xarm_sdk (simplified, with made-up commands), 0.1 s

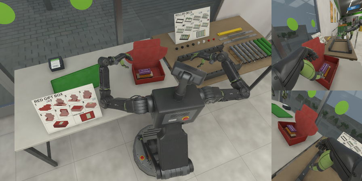R 419 -324 237, 13 29 -95, 83 49 26, 64, tips 15 8 125, 21 87 126, 4 87 126, -12 88 121, -28 90 109. L 450 224 294, -7 -62 -78, -74 56 -37, 51, tips 15 -14 124, 21 -79 125, 4 -80 125, -12 -80 122, -28 -82 109. Base. Camera -475 363 1319, 54 -12 -83, -18 -98 2
right.set_servo_cartesian([418.8, -324.0, 236.9, 164.7, -10.2, 123.1])
right.set_gripper_position(568)
right.move_thumb(15.2, 8.2, 124.8)
right.move_index(21.3, 87.4, 125.8)
right.move_middle(3.8, 87.1, 125.5)
right.move_ring(-12.3, 88.1, 121.5)
right.move_little(-27.6, 89.7, 108.7)
left.set_servo_cartesian([449.9, 223.6, 294.2, -154.7, -29.9, -140.1])
left.set_gripper_position(448)
left.move_thumb(14.9, -13.9, 124.4)
left.move_index(21.0, -79.3, 125.4)
left.move_middle(4.1, -79.6, 125.1)
left.move_ring(-12.4, -79.9, 121.5)
left.move_little(-27.6, -82.1, 109.3)
base.move(0.0, 0.0, 0.0)

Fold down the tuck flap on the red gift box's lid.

right.set_servo_cartesian([445.1, -299.3, 247.1, 162.5, -14.3, 120.6])
right.set_gripper_position(563)
right.move_thumb(15.2, 6.2, 124.8)
right.move_index(21.3, 86.7, 125.8)
right.move_middle(3.8, 88.1, 125.5)
right.move_ring(-12.3, 88.0, 121.5)
right.move_little(-27.8, 90.2, 108.5)
left.set_servo_cartesian([468.8, 225.9, 295.3, -159.5, -34.7, -131.5])
left.set_gripper_position(449)
left.move_thumb(14.8, -13.8, 124.2)
left.move_index(21.0, -79.5, 125.5)
left.move_middle(4.2, -79.9, 125.1)
left.move_ring(-12.4, -80.1, 121.6)
left.move_little(-27.7, -82.2, 109.3)
base.move(0.0, 0.1, 0.0)
